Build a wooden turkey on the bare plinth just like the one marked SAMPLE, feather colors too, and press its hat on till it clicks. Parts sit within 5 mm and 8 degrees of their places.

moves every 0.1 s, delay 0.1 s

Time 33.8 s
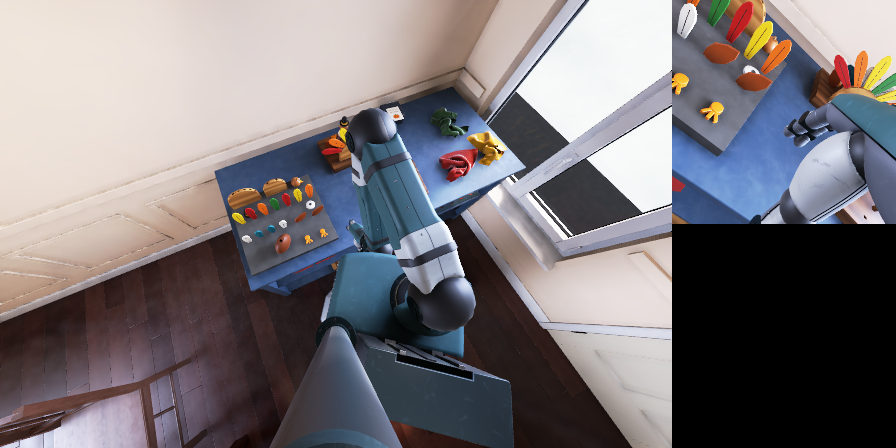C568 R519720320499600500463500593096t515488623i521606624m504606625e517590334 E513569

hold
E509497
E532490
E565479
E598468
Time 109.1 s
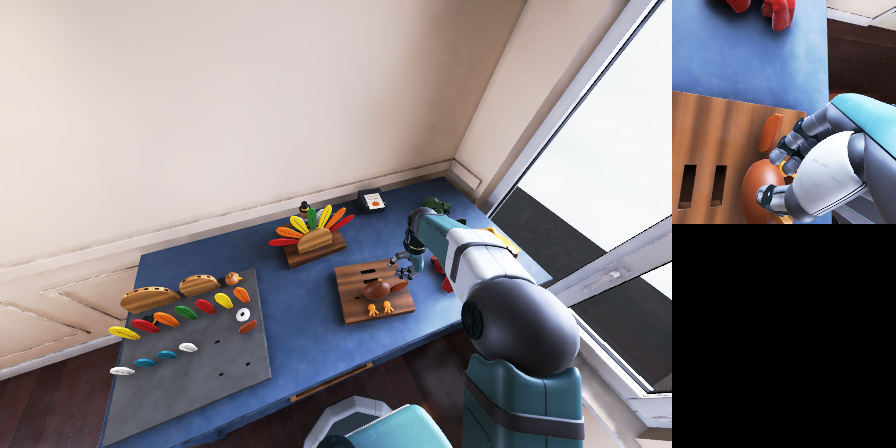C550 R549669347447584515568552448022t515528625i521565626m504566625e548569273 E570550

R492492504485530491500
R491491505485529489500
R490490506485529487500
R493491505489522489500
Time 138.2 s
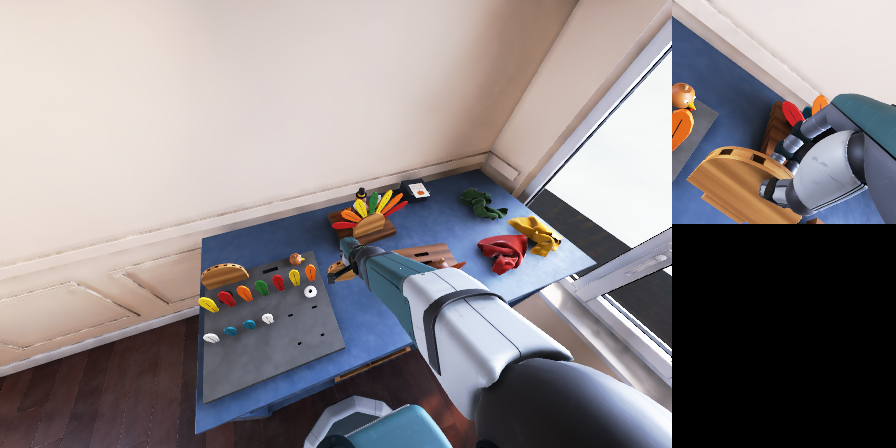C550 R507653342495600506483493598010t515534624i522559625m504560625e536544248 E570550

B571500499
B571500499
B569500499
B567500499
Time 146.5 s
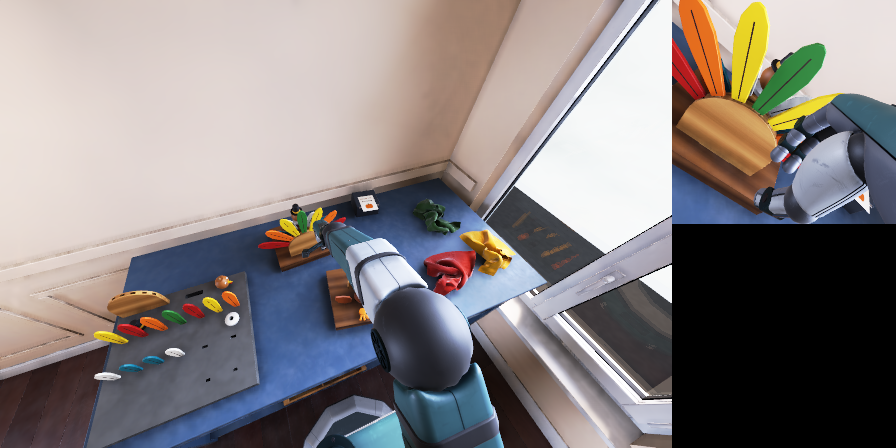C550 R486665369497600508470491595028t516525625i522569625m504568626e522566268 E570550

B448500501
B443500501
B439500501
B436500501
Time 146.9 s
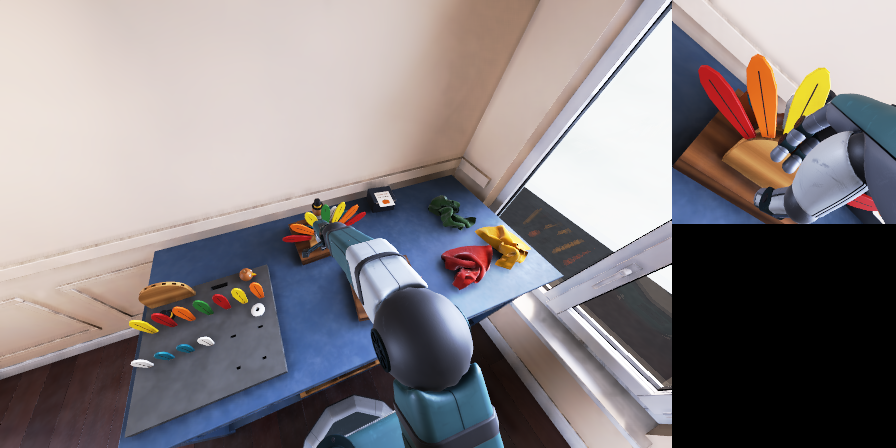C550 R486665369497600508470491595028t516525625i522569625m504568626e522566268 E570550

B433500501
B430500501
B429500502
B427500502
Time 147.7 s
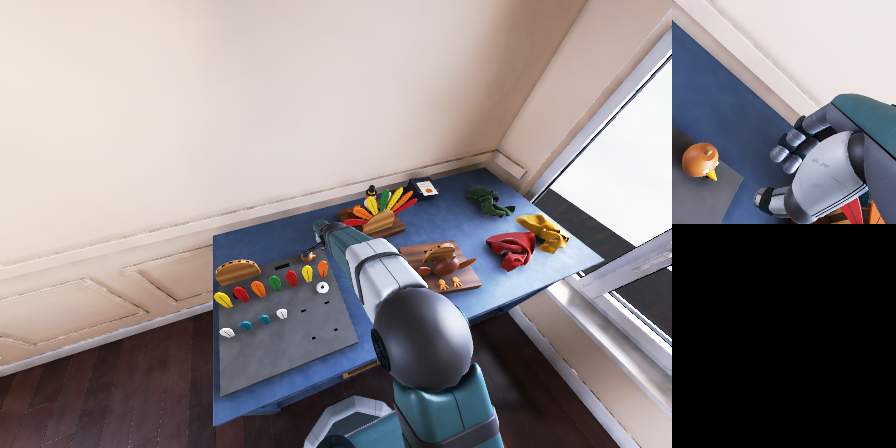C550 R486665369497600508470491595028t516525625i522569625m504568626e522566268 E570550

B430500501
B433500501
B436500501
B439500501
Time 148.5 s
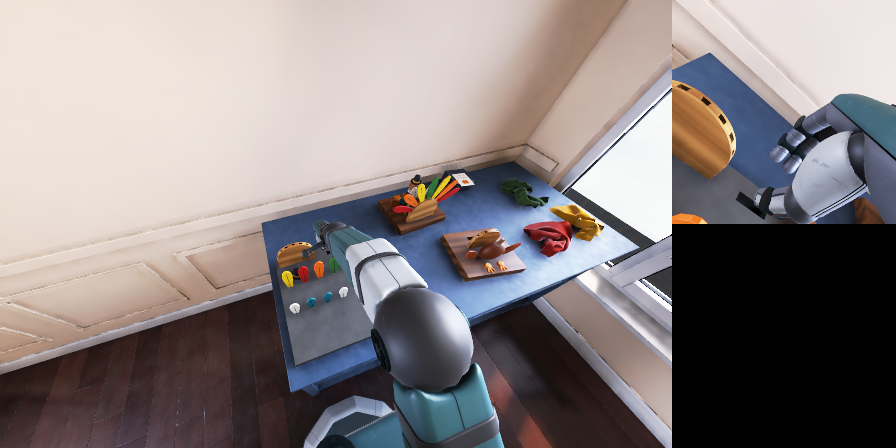C550 R487665369497600508470491595028t516525625i522569625m504568626e522566268 E570550

B465500501
B470500501
B477500500
B484500500
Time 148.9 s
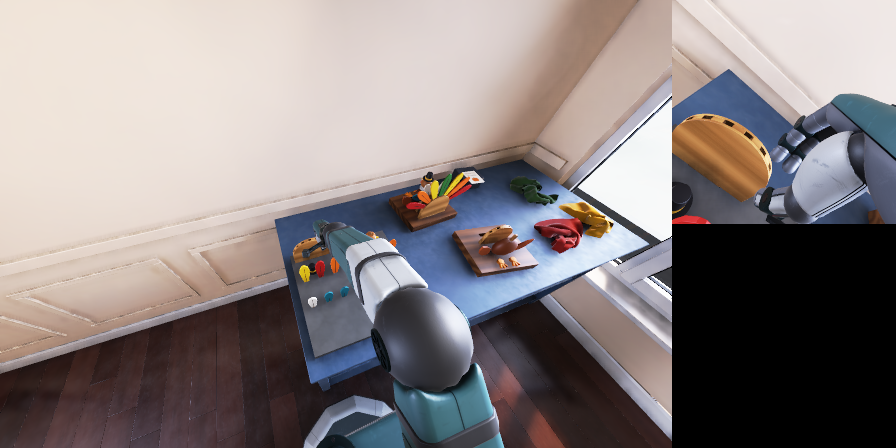C550 R487665369497600508470491595028t516525625i522569625m504568626e523566268 E570550

B491500500
hold
hold
hold
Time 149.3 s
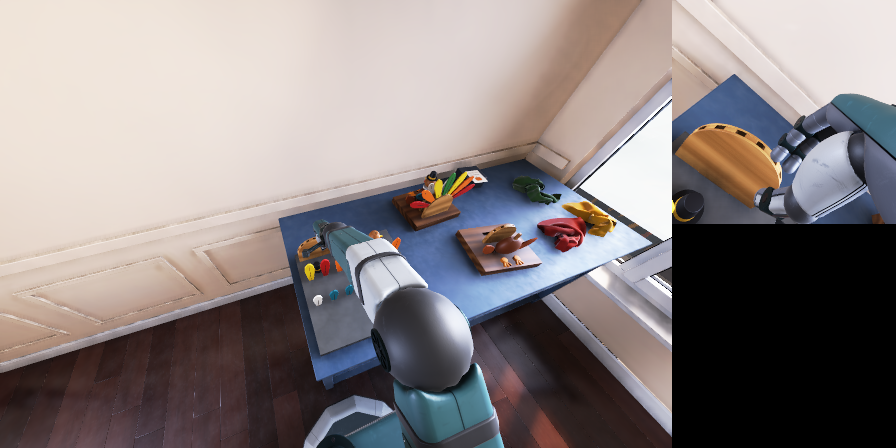C550 R486665369497600508470491595028t516525625i522569625m504568626e522566268 E570550

hold
hold
R490502515501499500500
R481506529502498500500
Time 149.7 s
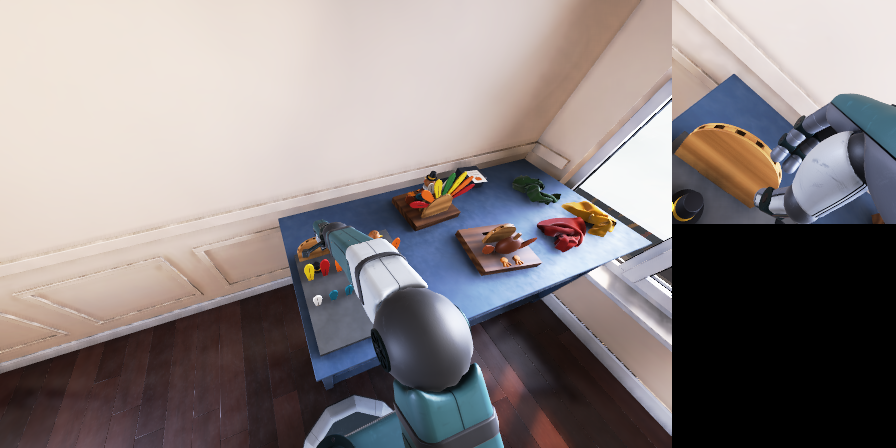C550 R485665372497600509470490595028t516525625i522569625m504568626e521568270 E570550

R479516530502498500500
R484523523502499501500
R492526512502499501500
R498527503
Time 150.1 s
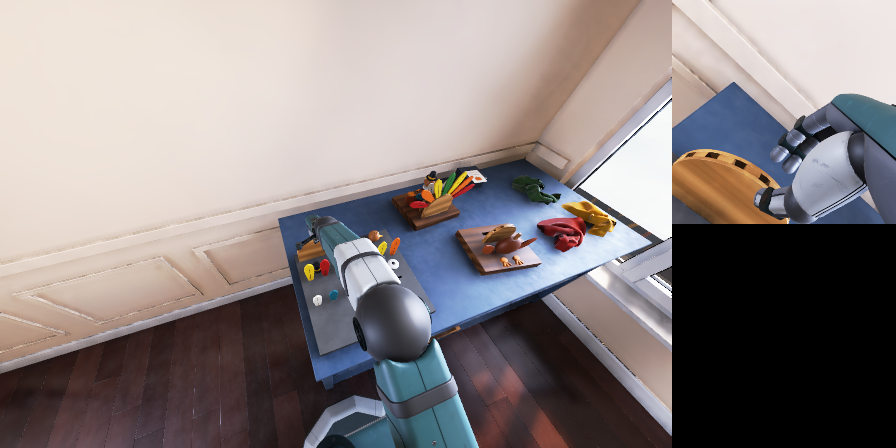C550 R478675381496599511468489594028t516525625i522569625m504568626e518582276 E570550

R500518499
hold
hold
hold
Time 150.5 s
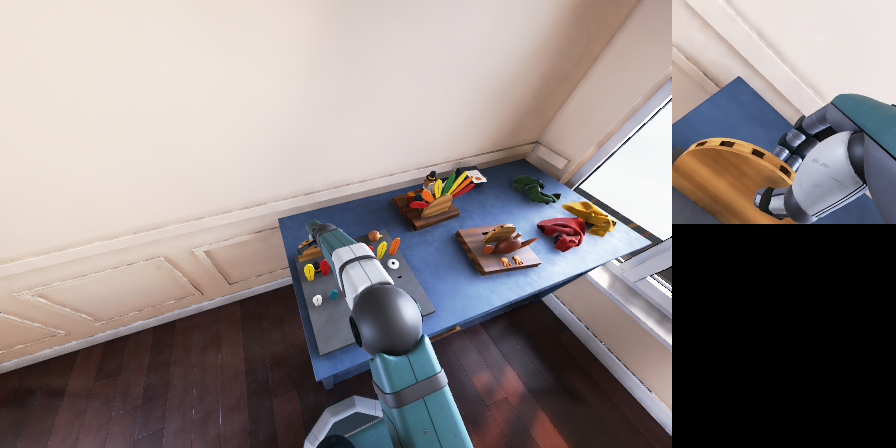C550 R478678381496599511468488594028t516525625i522569625m504568626e517584277 E570550

R500500500500500500500t499506500i499495500m500494500
hold
Rt500506500i500495500m500494500
Rt500506500i500495500m500494500
Rt500505500i500495500m500494500
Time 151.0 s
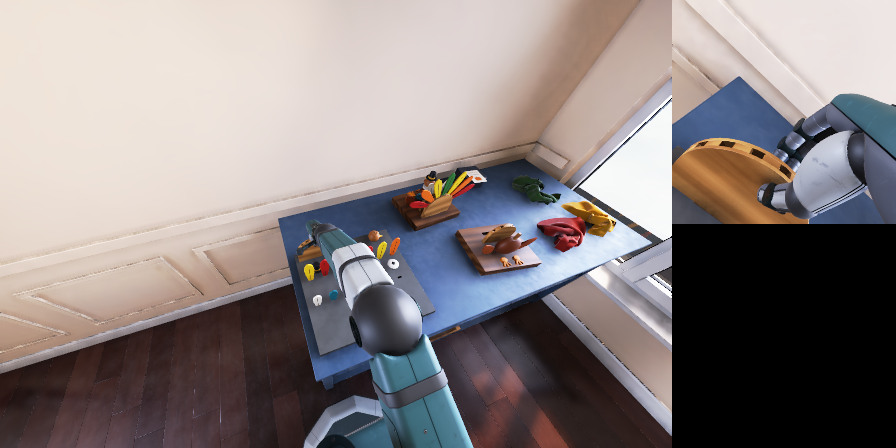C550 R478678381496599511468488594016t515531625i521564625m504562626e517584277 E570550

Rt500505500i500495500m500494500
R500499500t500500499i500495500m500499499
R500494500t500506498i500498499m500497498
R500489500t501512496i500495498m500495497
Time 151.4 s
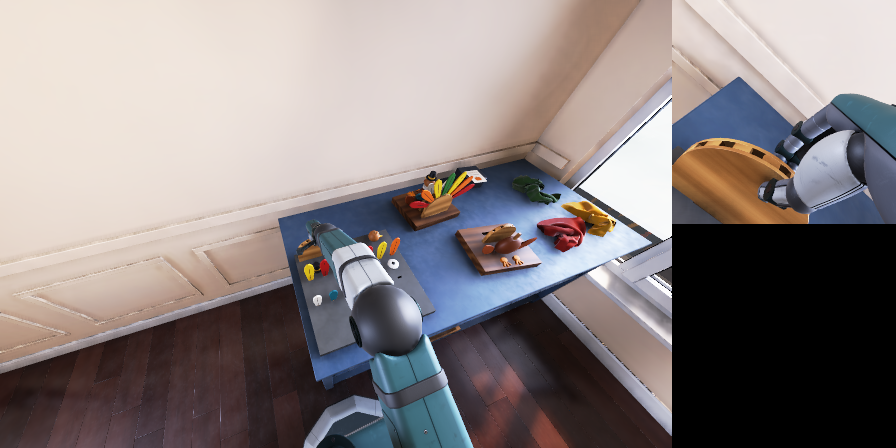C550 R478678381496599511468488594012t515532625i521559626m504559626e517583277 E570550

R500487500t502519494i499492496m500493497
R501486500t502519494i499490496
R501484500
R502480499m501493497
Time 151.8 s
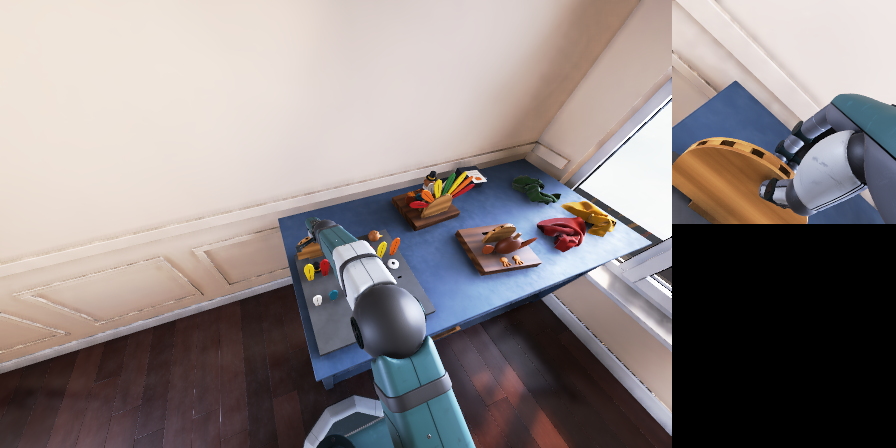C550 R478672381496599512468488594010t515534625i521559625m504559626e518580276 E570550

R510474493500501500500
R520468487500502500500
R529468481499503500500
R532473479499504500500
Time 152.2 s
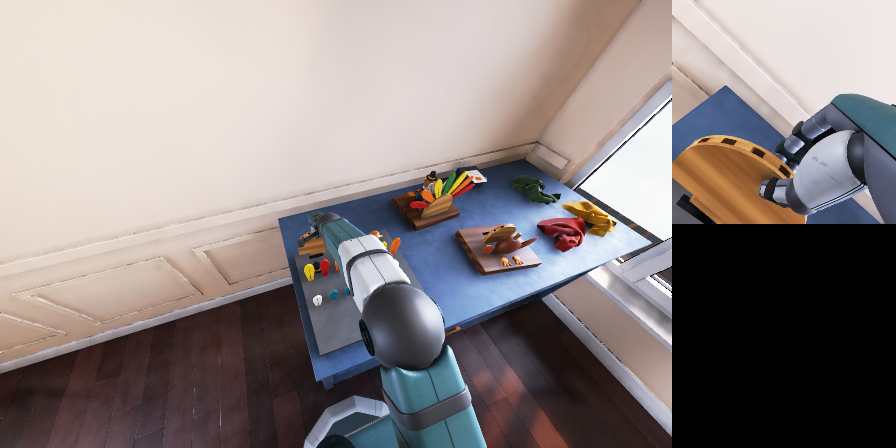C550 R484661377497599512470488595010t515534625i521559625m504559626e522568270 E570550

R522484486
hold
hold
R501500500
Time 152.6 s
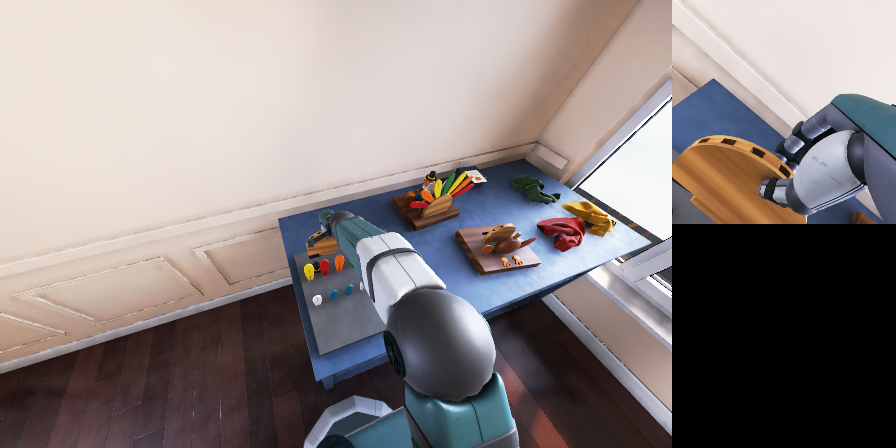C550 R491656373497599511473488596010t515534625i521559625m504559626e525563266 E570550

hold
R501499499500500500500
B503500500
B509500500
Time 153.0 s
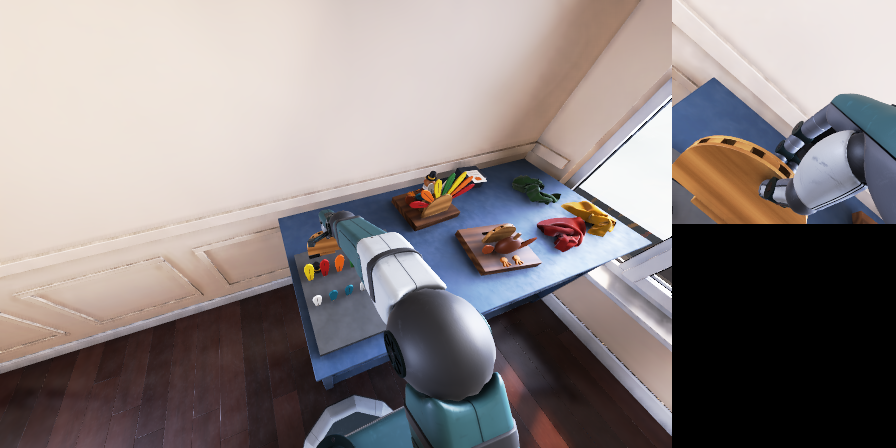C550 R492656373497599511473488596010t515534625i521559625m504559626e525563266 E570550

R501499500 B516500500
B523500499
B529500499
B535500498
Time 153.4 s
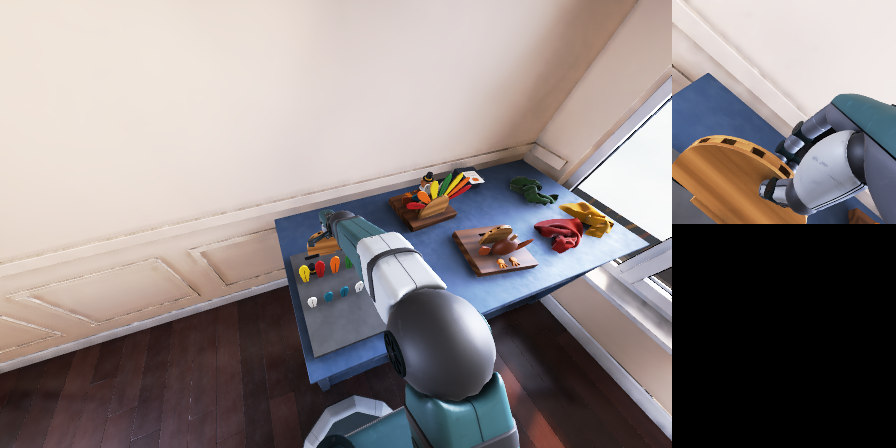C550 R492656373497599511473488596010t515534625i521559625m504559626e527563267 E570550

B540500498
Rt500517494 B546500498
B551500498
B556500498
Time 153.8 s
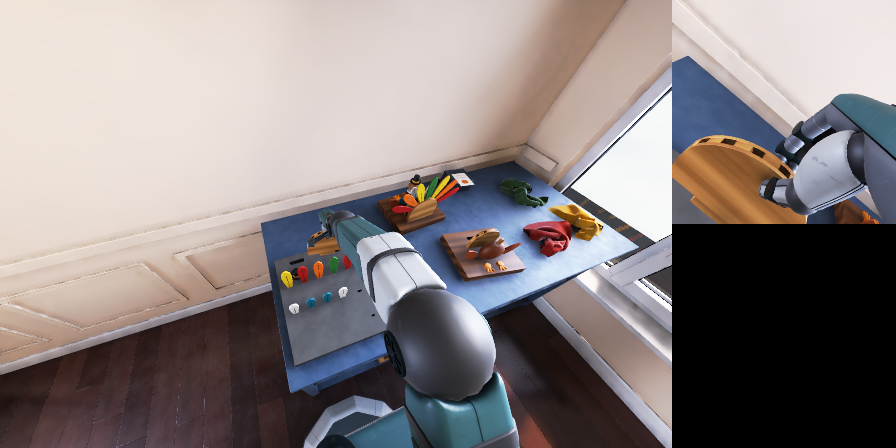C550 R492656373497599511473488596010t515534625i521559625m504559626e528563267 E570550

B560500498
B564500498
B567500497
R500499500 B569500497
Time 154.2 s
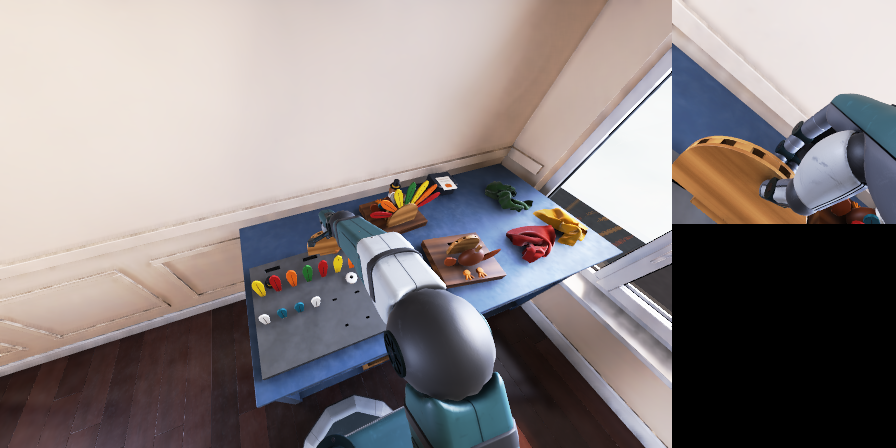C550 R492656373497599511473488596010t515534625i521559625m504559626e529563268 E570550

B571500497
B573500497
B573500497
B574500497
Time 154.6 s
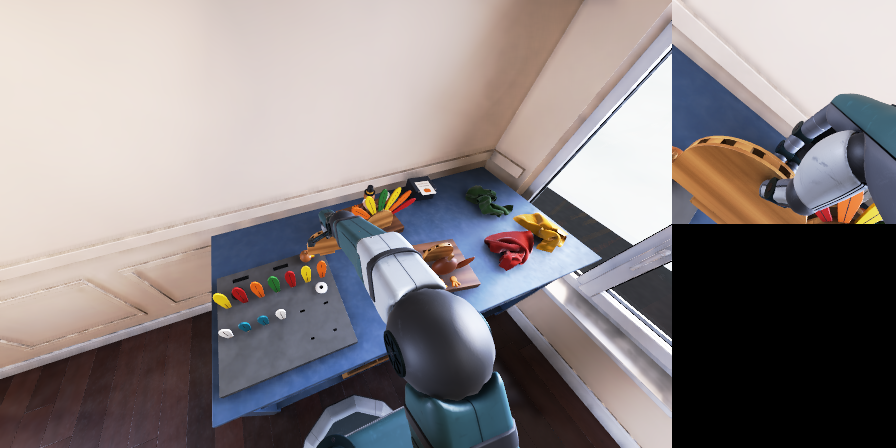C550 R491656373497599511473488596010t515534625i521559625m504559626e529563268 E570550

B574499497
B572499497
B570500499
B568500500
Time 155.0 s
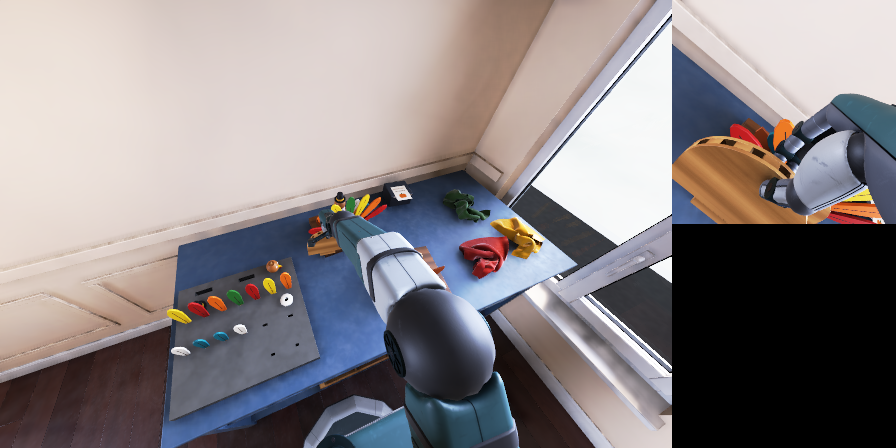C550 R491656373497599511473488596010t515534625i521559625m504559626e528563268 E570550

B565500498
B562500497
B558500498
B554500498
